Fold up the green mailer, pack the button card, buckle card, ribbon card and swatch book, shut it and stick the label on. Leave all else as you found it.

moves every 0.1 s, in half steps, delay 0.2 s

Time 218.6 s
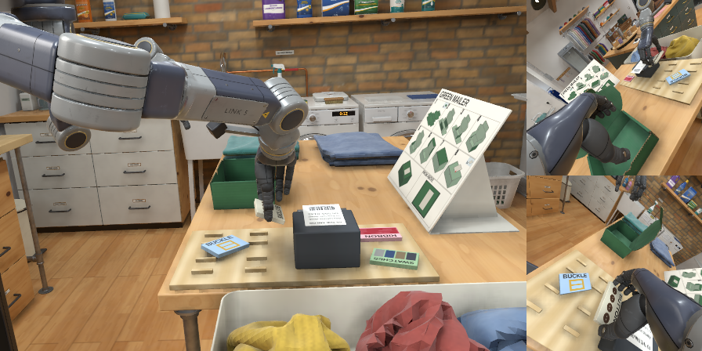C516 R496576460495600502496498600077t514501624i522596625m504591625r488588621l473590609e455509376 L456550551520597490414523545075t515498624i521408625m504409626r488408621l472406608e364553563

R483486467502514498500 L509516464503504504500
R469470435505528497500t503517501i498486501 L519534429504508507500
R464466421507534496500e425478411 L521536410504510507500
R464466423507534495500e424476423 L521534408504510507500
R467468427507532495500e417478431 L523536410504510507500
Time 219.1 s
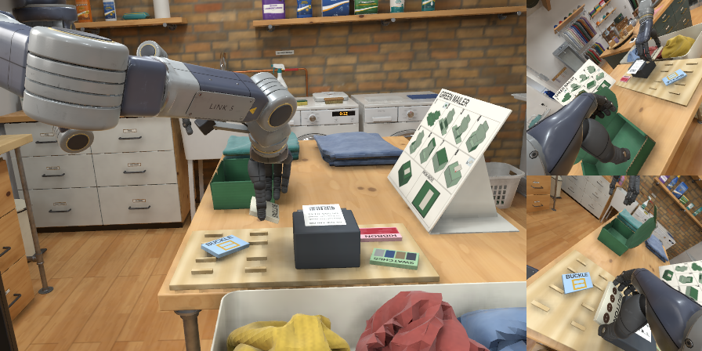C516 R493573454497600504506496600077t515501624i522596625m504591625r488588621l473590609e448508367 L459554544517598491414519548075t515498624i521408625m504409626r488408621l472406608e367554562

R470466431507532496500e412474438 L524538414504510507500
R470466431507532496500e410474448 L522538416503508505500
R470468429507532496500 L522538414503508505500
R467468427505532497500 L521536412504510507500
R467470427505532497500t500517500 L521536412504510507500
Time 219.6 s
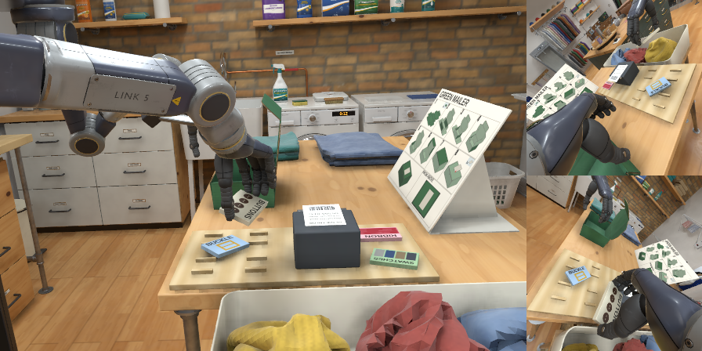C516 R485564433504599511537488592077t516501625i522596625m504591625r488588621l473590609e424500347 L465564519509599493418511556075t515498624i521408625m504409626r488408621l472406608e378557560

R468470429507532496500e395480482 L524536414503510505500e566494493
R467468427507534495500 L524538414503510505500e569490490
R467468427505534497500 L524536414504508507500
R468470433505530497500 L522536414502508508500
R480482461504518497500 L524536414501510506500
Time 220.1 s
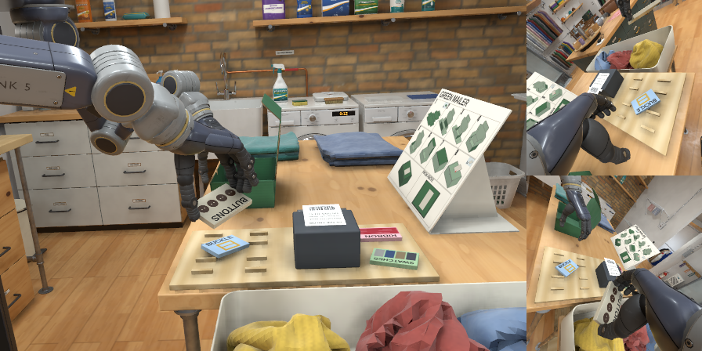C516 R477555413513598515564480574077t515501625i521596625m504591625r488588621l473590609e393495340 L472575495500600497423502564075t515498624i521408625m504409626r488408621l472406608e397556558

R492494489 L523534420501508506500
L515522452501504504500
L506506487
hold
hold
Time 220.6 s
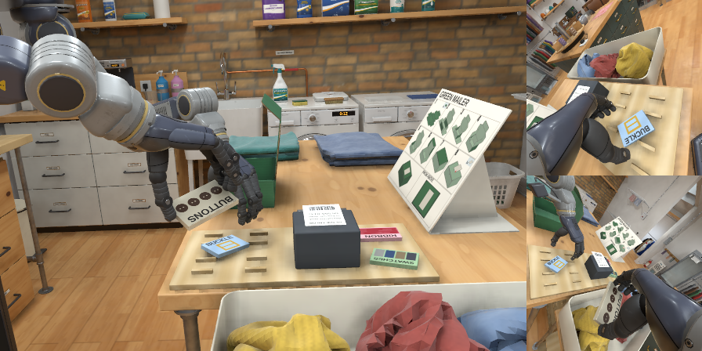C516 R473551403517597516574477564077t515501625i521596625m504591625r488588621l472590609e379495342 L477585473493600500428495570075t515498624i521408625m504409626r488408621l472406608e415553550

hold
hold
L500500502
L502500502
hold
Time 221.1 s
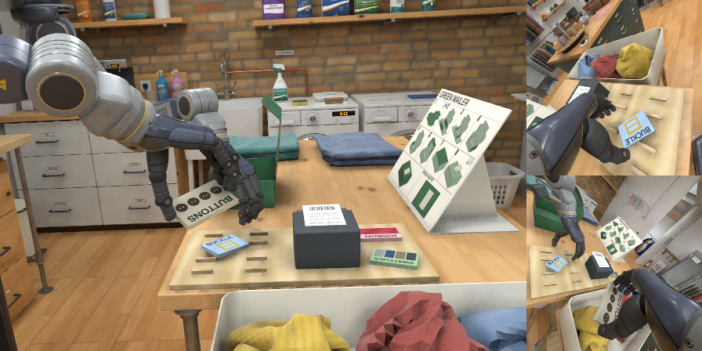C516 R473551403517597516574477564077t515501625i521596625m504591625r488588621l472590609e379494342 L477584473493600499428496570075t515498624i521408625m504409626r488408621l472406608e414553550

hold
L496498503
hold
L488508492
L473522477
